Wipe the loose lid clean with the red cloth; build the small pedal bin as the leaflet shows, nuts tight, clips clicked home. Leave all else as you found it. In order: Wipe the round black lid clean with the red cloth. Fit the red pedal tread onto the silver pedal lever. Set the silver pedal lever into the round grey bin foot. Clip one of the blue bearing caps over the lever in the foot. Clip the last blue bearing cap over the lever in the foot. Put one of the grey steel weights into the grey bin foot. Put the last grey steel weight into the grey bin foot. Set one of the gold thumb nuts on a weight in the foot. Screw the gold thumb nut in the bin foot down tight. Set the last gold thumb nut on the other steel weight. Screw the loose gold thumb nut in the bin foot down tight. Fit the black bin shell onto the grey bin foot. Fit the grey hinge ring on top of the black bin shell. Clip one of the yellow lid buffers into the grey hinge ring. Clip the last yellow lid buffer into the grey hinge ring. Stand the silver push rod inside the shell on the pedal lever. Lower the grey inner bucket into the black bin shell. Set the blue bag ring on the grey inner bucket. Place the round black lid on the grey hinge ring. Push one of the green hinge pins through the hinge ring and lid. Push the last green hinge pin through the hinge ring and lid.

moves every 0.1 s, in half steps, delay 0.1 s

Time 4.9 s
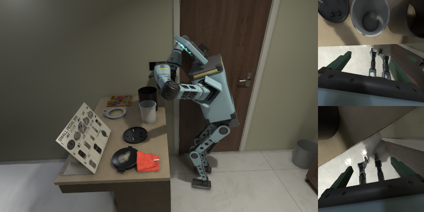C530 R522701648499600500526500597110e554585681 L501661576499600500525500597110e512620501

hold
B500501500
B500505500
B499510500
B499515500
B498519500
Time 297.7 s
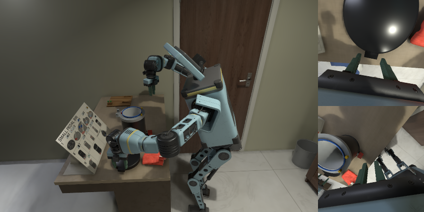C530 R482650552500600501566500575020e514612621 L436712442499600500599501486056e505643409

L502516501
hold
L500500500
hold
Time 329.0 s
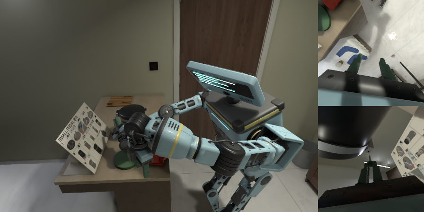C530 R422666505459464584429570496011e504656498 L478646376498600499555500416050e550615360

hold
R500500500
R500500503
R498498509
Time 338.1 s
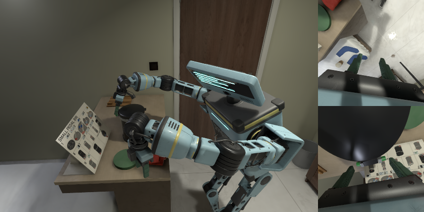C530 R421662526466594499501500400102e509630556 L478646376498600499555500416050e550615360

R512392454
R518400429
R519418422
R517436433
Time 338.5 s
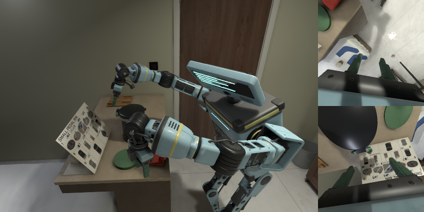C530 R424640514466594499501499400102e508620545 L478646376498600499555500416050e550615360

R512458457
R505480484
hold
R499502502
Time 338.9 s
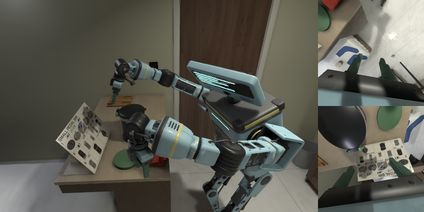C530 R426632506466594499501500400102e508614537 L478646375498600499555500416050e550615360

hold
hold
hold
hold
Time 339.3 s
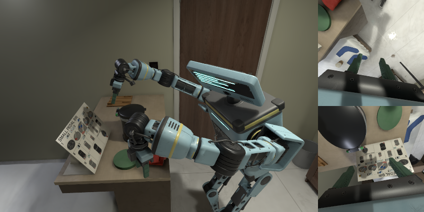C530 R426632506466594499501500400102e508614537 L478646375498600499555500416050e550615360

hold
hold
hold
hold
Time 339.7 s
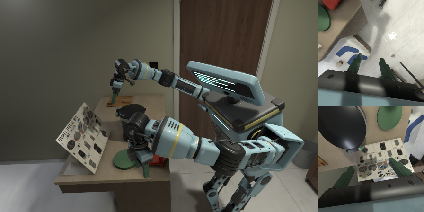C530 R426632506466594499501500400102e508614537 L478646376498600499555500416050e550615360

hold
hold
hold
hold
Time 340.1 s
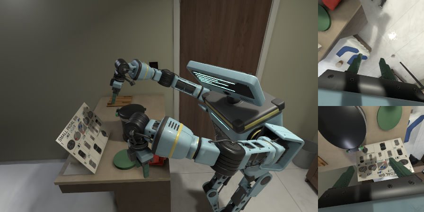C530 R426632506466594499501500400102e508614537 L478646375498600499555500416050e550615360

done
